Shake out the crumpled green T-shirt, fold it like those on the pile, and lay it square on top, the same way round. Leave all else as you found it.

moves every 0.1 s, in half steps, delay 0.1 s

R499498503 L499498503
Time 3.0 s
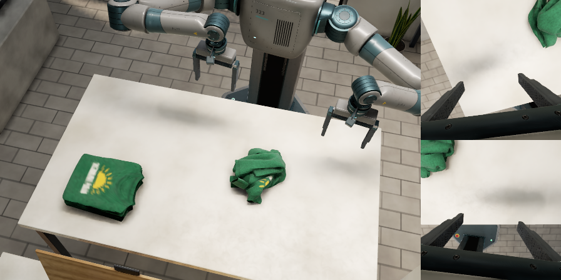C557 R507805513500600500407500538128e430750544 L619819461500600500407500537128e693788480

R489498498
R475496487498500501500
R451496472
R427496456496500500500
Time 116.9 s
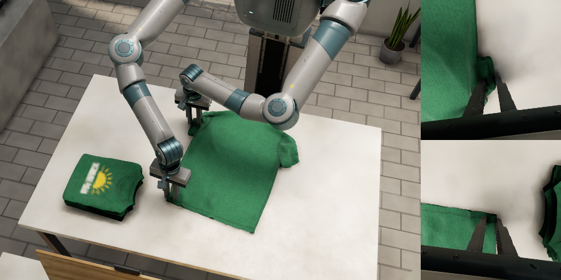C557 R469849420496600491408500538022e438749497 L488849500501600500404501528024e558769455

R504502502500500500497 L503502501500500500497
R504502502
R502502503500500500497 L503502501500500500497
hold
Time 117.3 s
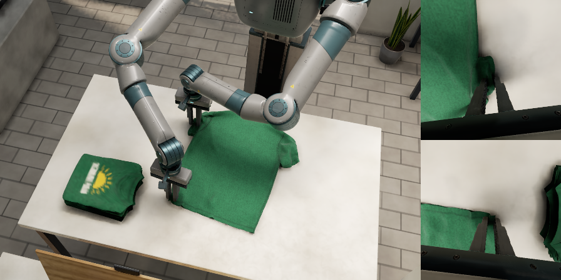C557 R469849420496600491408500538015e438749497 L488849500501600500404500528018e558770455

R501502502498500501497 L502502499499500503497
hold
R501502502500500500497 L501502502498500501497
hold
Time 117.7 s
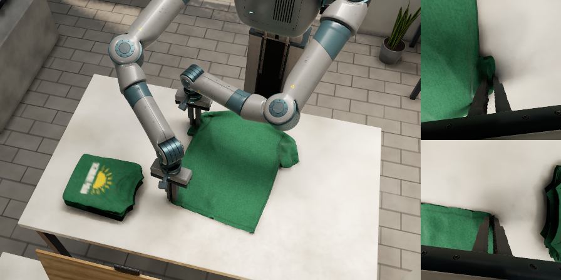C557 R470849420496599491407500538009e438749497 L488849500500600500404500528013e558770455

R501502502500500500497 L501502502500500500497
hold
L501502502500500500497
hold
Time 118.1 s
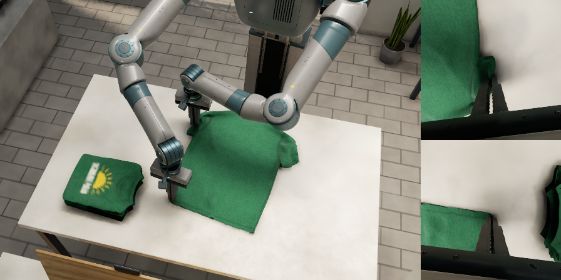C557 R469849420496599491407500538003e438749497 L488849500500600500404500528007e558770455

L503502501
R501504502501500502506
hold
L503502501501500502506
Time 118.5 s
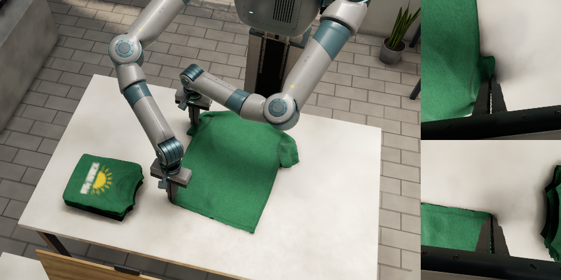C557 R469849420496599491407500538003e438749497 L488849500500600500404500528004e558770455

hold
hold
L503502501500500500500
hold
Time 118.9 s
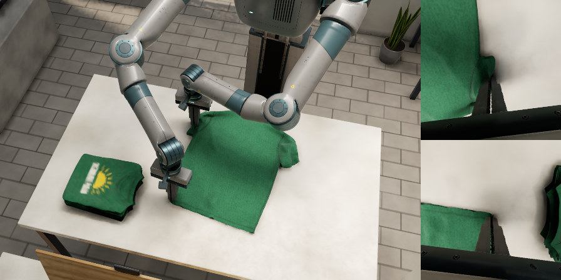C557 R469849420496600491407500538003e438749497 L488849500500600500404500528004e559770455

hold
L501496502
L499488503
L494478506
L488470507
L480472513
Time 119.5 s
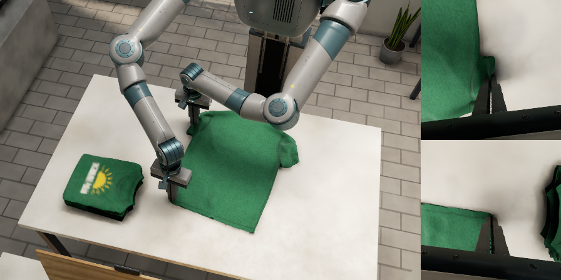C557 R469849420496600491407500538003e438749497 L487847501500600500404500528004e558769455

L475480516
L471490518
L471496518
L475498516
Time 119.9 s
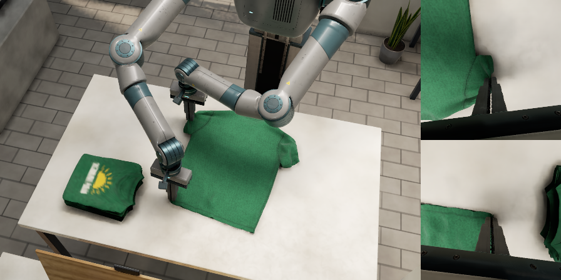C557 R469849420496600491407500538003e438749497 L483845503500600500404500528004e554768457

L481498512
L488498507
hold
hold
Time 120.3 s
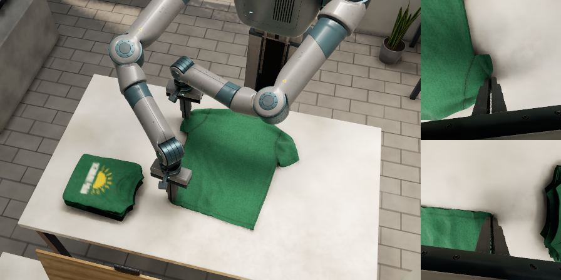C557 R469849420496600491407500538003e438749497 L480844505500600500404500528004e551768460

hold
R502498503499500503500 L509490499
R504492502500500504500 L516480495501500502500
R508484502503500508500 L525468491
R513474501504502510500 L533460489500502504500
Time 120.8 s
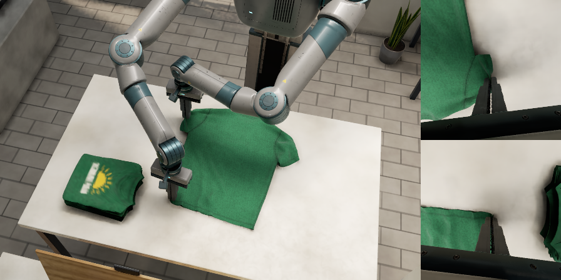C557 R469849420495599491408499538003e438749497 L480843505500600500404500528004e551767459

R516470499503502512500 L539456487502502506500e535478459
R515470498503502512500 L544456484502502506500
R517474497504500514500 L547458485503502508500
R517478497507502515500 L550460482504504507500
